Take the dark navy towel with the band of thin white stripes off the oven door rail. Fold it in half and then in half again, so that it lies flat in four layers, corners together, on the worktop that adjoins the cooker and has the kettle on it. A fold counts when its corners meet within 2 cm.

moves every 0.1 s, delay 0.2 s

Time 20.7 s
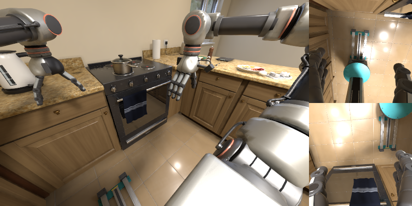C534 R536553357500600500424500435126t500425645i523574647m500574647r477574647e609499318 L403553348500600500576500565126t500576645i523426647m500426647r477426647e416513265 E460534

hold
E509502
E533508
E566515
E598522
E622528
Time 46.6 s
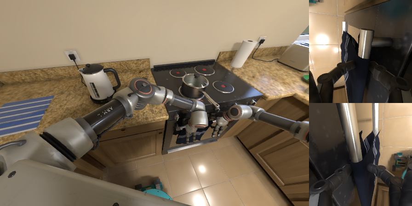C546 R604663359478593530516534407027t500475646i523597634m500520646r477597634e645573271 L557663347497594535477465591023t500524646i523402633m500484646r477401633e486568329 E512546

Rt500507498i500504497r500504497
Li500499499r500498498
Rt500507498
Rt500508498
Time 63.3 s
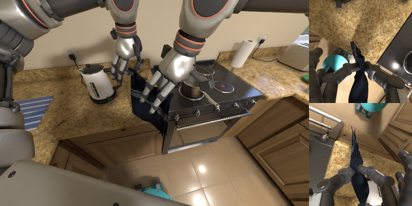C546 R511556315479597511427491432000t500483644i523577645m500500643r477577645e605504293 L479556351494598519575492566000t500513644i523422645m500496643r477422645e402516326 E512546

R447490507497511504500 L463490521501511505500e479495485
R449492508498511505500 L464492520500511505500e482501488
R452494508498510505500 L467494519500511504500e484505491
R457497509498509505500 L471498518500510504500e487505493
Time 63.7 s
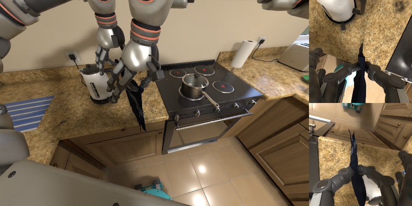C546 R484551318475596509416483448000t500483644i523577645m500500643r477577645e583499298 L460551362491597521587497550000t500513644i523422645m500496643r477422645e391515320 E512546

R461501509499508506500 L475502517500508504500
R464504510499508506500 L478504515500508504500
R467505511499507506500 L480505514500507504500
R469506510499506506500 L481505512499507503500
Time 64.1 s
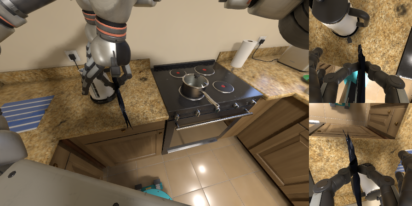C546 R465550321470595509412476460000t500483644i523577645m500500643r477577645e566499299 L447550369489597521593503537000t500513644i523422645m500496643r477422645e386518317 E512546

R473505509500506505500 L483505511499506502500
R479503507500505504500 L487504509500504502500
R485502505500503503500 L491502506500503502500
R493502503 L496501503
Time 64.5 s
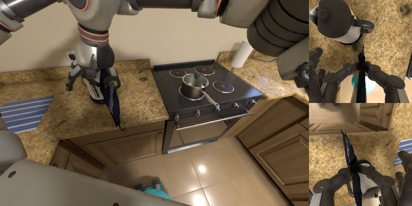C546 R452552325464593511410469470000t500483644i523577645m500500643r477577645e555502300 L439553374487597521596507527000t500513644i523422645m500496643r477422645e383520315 E512546

hold
R501500500500500501500
hold
hold
